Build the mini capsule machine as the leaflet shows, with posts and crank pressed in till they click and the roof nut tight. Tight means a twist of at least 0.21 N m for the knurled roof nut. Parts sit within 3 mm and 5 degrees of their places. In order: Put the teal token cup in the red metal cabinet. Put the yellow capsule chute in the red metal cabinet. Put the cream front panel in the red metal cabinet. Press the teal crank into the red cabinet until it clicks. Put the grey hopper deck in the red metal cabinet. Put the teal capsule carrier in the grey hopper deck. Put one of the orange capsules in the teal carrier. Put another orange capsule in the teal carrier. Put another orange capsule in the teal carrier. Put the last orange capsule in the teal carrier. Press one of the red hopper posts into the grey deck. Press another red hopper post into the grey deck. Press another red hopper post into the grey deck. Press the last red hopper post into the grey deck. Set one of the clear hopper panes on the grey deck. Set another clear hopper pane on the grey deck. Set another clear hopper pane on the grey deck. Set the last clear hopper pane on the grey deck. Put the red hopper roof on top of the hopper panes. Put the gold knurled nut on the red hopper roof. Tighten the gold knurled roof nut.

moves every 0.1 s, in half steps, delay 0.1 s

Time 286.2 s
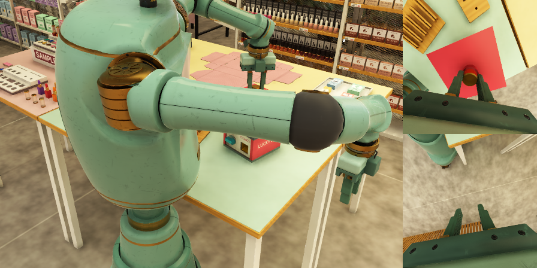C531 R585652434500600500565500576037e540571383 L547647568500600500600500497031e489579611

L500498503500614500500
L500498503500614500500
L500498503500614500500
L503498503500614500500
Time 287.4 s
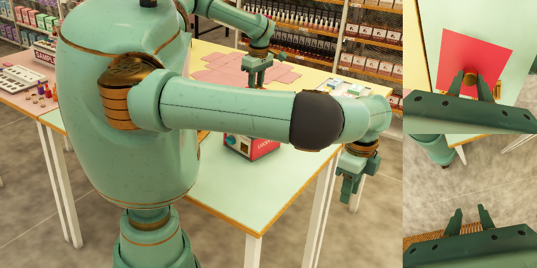C531 R585652434500600500565500576037e540571383 L547647568500600501424500435031e490580611

hold
L502498501500500500515
L502498501500500500511
hold
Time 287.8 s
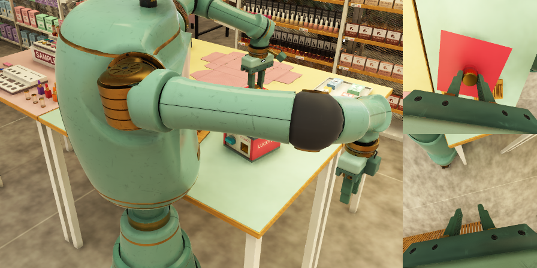C531 R585652434500600500565500576037e540571383 L547647568500600501423500436042e490580611

hold
L498500499500494500500
L498500499500456500500
L500500500500414500500
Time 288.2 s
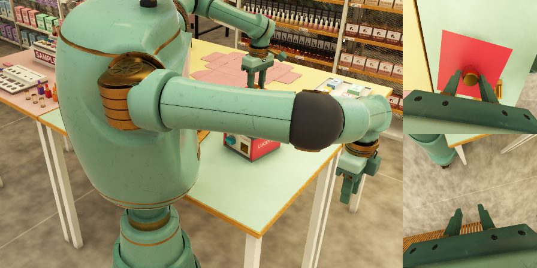C531 R585652434500600500565500576037e540571383 L547647568500600501427500432042e490580611

L500498500500394500500
L497498500501390498500
L497500500501392498500
L500500500500390500500
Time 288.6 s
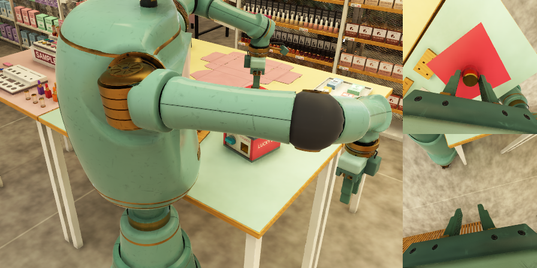C531 R585652434500600500565500576037e540571383 L547647569500600501497501400042e490580611

L500498500500392500500
L500498500500392500500
L497500500501392498500
L497500500501390498500
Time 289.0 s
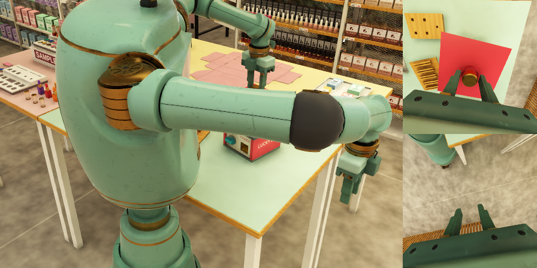C531 R585652434500600500565500576037e540571383 L547647569499600500571501429042e489580611

L498500499500392500500
L500498500500390500500
L500498500500390500500
L500500500500392500500
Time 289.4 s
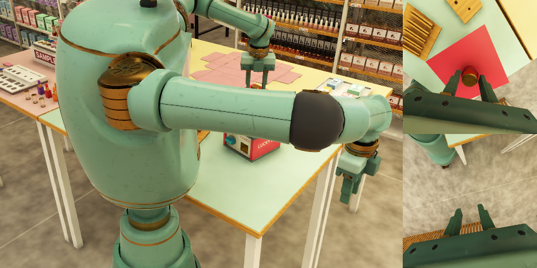C531 R585652434500600500565500576037e540571383 L547647569500600500600500504042e489580611

L498500499500392500500
L498498499500392500500
L500498500500390500500
L500500500500390500500
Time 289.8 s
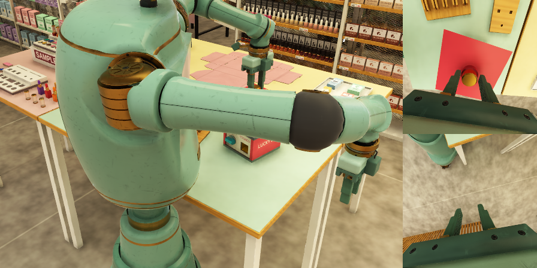C531 R585652434500600500565500576037e540571383 L546647569499600500565500576042e489580611

L498500499500392500500
L500500500501392498500
L500498500501392498500
L498498499500396500500
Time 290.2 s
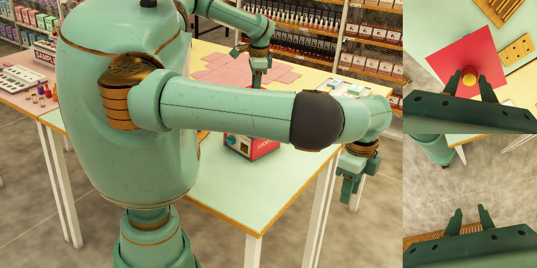C531 R585652434500600500565500576037e540571383 L547647569500600500489500599042e489580611

L498498499500418500500
L500500500500446500500
L499500502498474499500
hold
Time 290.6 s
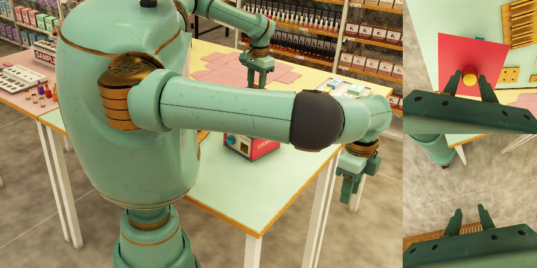C531 R585652434500600500565500576037e540571383 L547647568500600500440500580042e490580611

L498498499500498500500
hold
hold
L500500500500502500460
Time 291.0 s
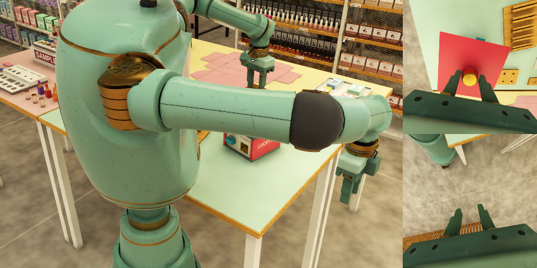C531 R585652434500600500565500576037e540571383 L546647568500600500439500579042e489580611

L499500502500502500460
L499500502500500500469
hold
L499500502500508500500
L499500502500548500500
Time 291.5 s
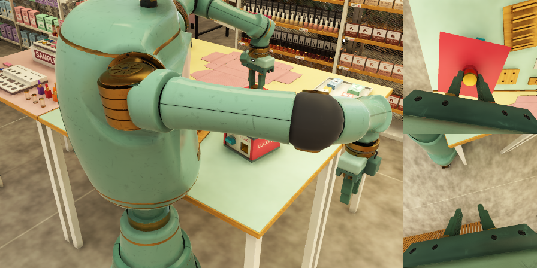C531 R585652434500600500565500576037e540571383 L547647568500600500439500579031e489580611

L499500502500590500500
L499500502500608500500
L499500502500612500500
L499500502500614500500
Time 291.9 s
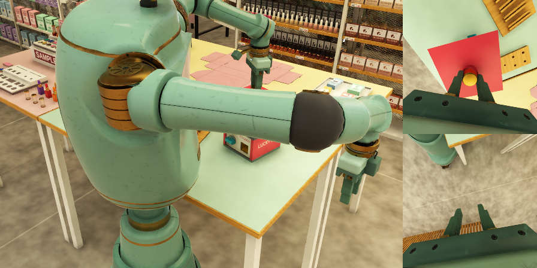C531 R585652434500600500565500576037e540571383 L547647568500600500489500599031e489580611

L499500502500614500500
L499500502500616500500
L497500503500614500500
L497500503500614500500
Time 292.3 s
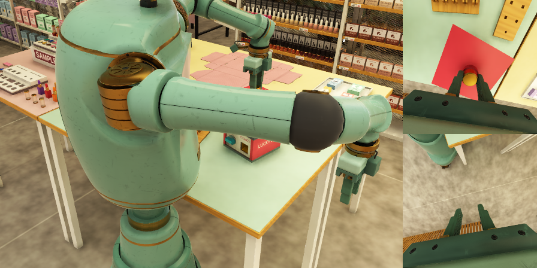C531 R585652434500600500565500576037e540571383 L547647568500600500568500573031e489580611

L499500504502614501500
L499500504502614501500
L499500504500614500500
L500500503500614500500
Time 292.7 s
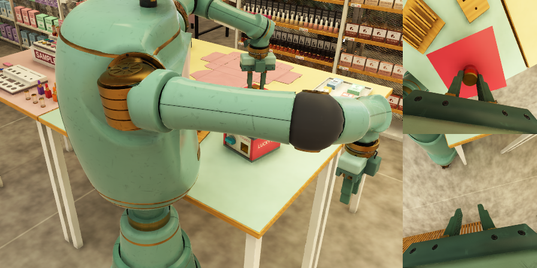C531 R585652434500600500565500576037e540571383 L547647568500600500600500497031e489580611

L500500503500614500500
L500500503500612500500
L502500504500614500500
L502500504500614500500
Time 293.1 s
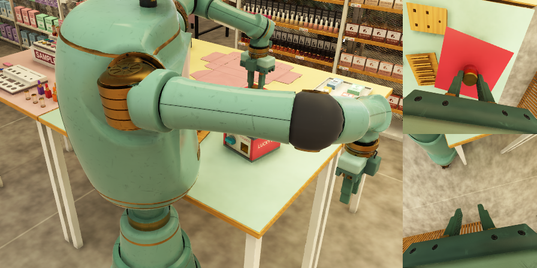C531 R585652434500600500565500576037e540571383 L547647568500600500564500423031e489580611

L502500504501612498500
L502500504501614498500
L502500501500614500500
L502500501500614500500
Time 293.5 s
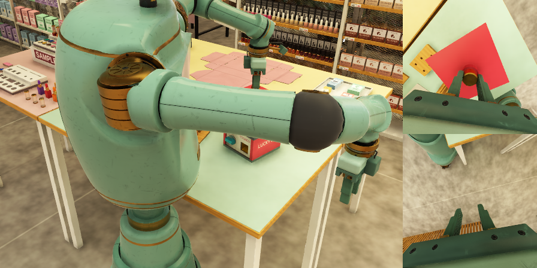C531 R585652434500600500565500576037e540571383 L547647568500600500484500401031e489580611

L502500501500606500500
L502500501500568500500
hold
hold
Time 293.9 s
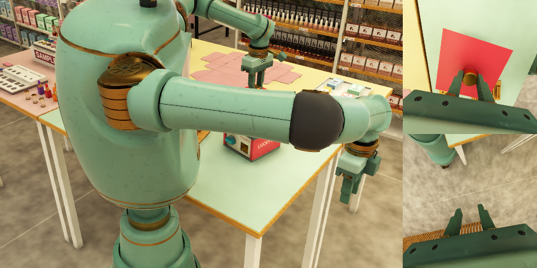C531 R585652434500600500565500576037e540571383 L547647568500600500424500435031e489580611

L502500501500502500500
hold
hold
L502500501500500500514
